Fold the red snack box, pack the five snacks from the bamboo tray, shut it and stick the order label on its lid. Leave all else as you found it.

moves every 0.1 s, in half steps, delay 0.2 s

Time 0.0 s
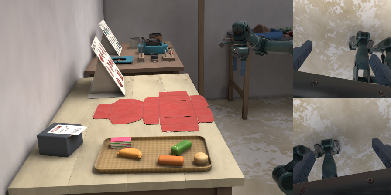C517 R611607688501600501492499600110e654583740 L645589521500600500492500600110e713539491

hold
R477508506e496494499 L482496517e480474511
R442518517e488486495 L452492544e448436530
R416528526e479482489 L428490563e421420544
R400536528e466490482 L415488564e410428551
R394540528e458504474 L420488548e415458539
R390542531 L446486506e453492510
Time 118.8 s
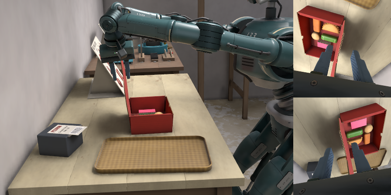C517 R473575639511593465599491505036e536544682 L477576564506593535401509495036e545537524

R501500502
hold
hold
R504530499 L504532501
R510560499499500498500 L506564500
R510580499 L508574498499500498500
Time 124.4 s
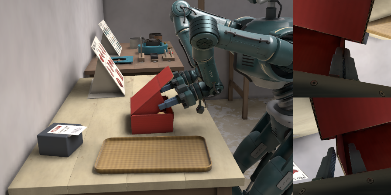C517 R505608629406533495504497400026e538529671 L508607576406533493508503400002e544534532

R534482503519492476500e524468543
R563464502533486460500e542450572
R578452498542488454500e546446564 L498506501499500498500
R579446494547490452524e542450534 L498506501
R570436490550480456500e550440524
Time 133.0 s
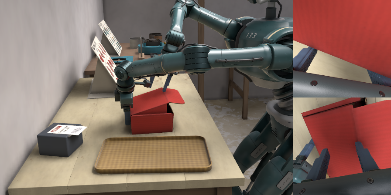C517 R507602613464593497593536506050e543523683 L477625599497594534506534406090e539556538

R502524501499500519500
R502524501499500519500
R502520501500500516500
R501514502501500512500e497498488
hold
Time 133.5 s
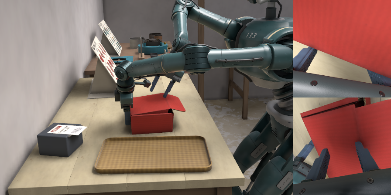C517 R508607613452588496588548505050e543524682 L477625599497594534506534406090e539556538

hold
hold
R515476502500500500540
R532456502501498498540
R549464506501498498540
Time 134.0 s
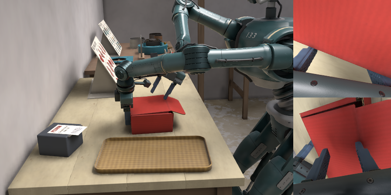C517 R509608613450586496586550505050e542524680 L477625599497594534506534406090e539556538

R560488507499498498540
R566504507500500500538e509484502
R562506506500500500500e506486492 Le501492502
R540506504
R515502502
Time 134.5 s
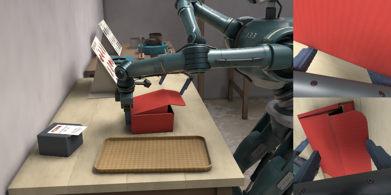C517 R523603615451587495587550506092e546518683 L477625599498594534505534406090e539556538

hold
hold
R485480498503502479500
R470460496504502460500
R461464494501500450500
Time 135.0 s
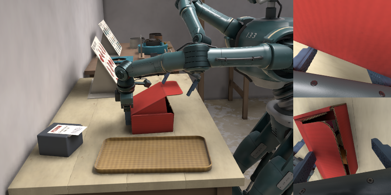C517 R527603616452588496587548507108e546517682 L477625599498594534505534406090e539555539

R468488496500500452500
R479498497500500469500
hold
hold
hold
